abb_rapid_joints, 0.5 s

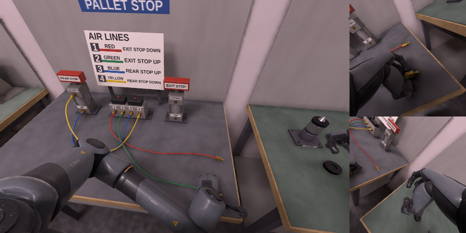R joints 6 39 28 138 66 -109 -1, 432 -346 270, 0 0 -100, 90 44 1, 15, tips 17 24 108, 26 68 109, 6 44 75, -13 40 67. L joints 48 30 -97 120 5 -89 124, 374 -66 -2, 2 -19 -98, -99 -16 2, 14, tips 17 -25 107, 26 -67 109, 6 -44 75, -13 -40 67. Torso joints 708. Base. Head 14 44. Camera 129 20 617, 70 17 -69, 24 -97 0
T_ROB_R: MoveAbsJ [5.7,38.7,27.9,138.1,65.6,-108.6,-0.5], vmax, fine, tool0;
T_ROB_R: g_MoveTo 15.0;
T_ROB_R: Set_thumb [17.3,24.4,107.7];
T_ROB_R: Set_index [25.9,68.4,108.9];
T_ROB_R: Set_middle [5.6,43.6,74.9];
T_ROB_R: Set_ring [-13.1,40.1,66.8];
T_ROB_L: MoveAbsJ [48.4,30.2,-97.2,119.6,5.1,-89.0,123.6], vmax, fine, tool0;
T_ROB_L: g_MoveTo 13.6;
T_ROB_L: Set_thumb [17.4,-25.4,107.0];
T_ROB_L: Set_index [25.8,-67.2,108.6];
T_ROB_L: Set_middle [5.6,-43.7,74.8];
T_ROB_L: Set_ring [-13.1,-40.3,66.7];
Set_torso [708.3];
Set_base [0.0,0.0,0.0];
Set_head [13.9,43.9];

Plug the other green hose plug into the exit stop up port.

T_ROB_R: MoveAbsJ [5.8,38.8,27.8,137.9,65.6,-108.6,-0.5], vmax, fine, tool0;
T_ROB_R: g_MoveTo 15.2;
T_ROB_R: Set_thumb [17.3,24.2,107.7];
T_ROB_R: Set_index [25.8,68.5,108.9];
T_ROB_R: Set_middle [5.6,43.6,75.0];
T_ROB_R: Set_ring [-13.2,40.1,67.1];
T_ROB_L: MoveAbsJ [48.2,30.3,-97.4,119.3,4.9,-88.6,123.8], vmax, fine, tool0;
T_ROB_L: g_MoveTo 4.4;
T_ROB_L: Set_thumb [17.6,-30.4,107.3];
T_ROB_L: Set_index [25.4,-58.2,108.8];
T_ROB_L: Set_middle [5.6,-43.9,74.5];
T_ROB_L: Set_ring [-13.2,-40.5,66.2];
Set_base [-0.1,0.0,0.0];
Set_head [13.8,43.9];
